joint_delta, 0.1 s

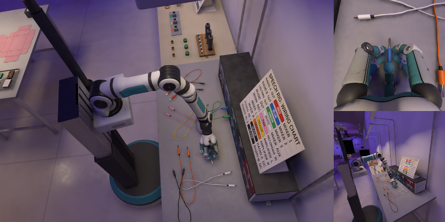R joints 13 71 91 102 -43 117, 541 -287 865, -6 -67 -74, -54 65 -54, 25, tips 0 -25 147, 24 -8 147, 12 12 146, 12 -17 93, -15 -7 146. Torso joints 876. Base. Camera 329 -766 2225, 2 54 -84, 96 -23 -13

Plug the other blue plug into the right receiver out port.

R501504497499502500502t500500500i500500501m492504501r500500500l497508501 B500500500
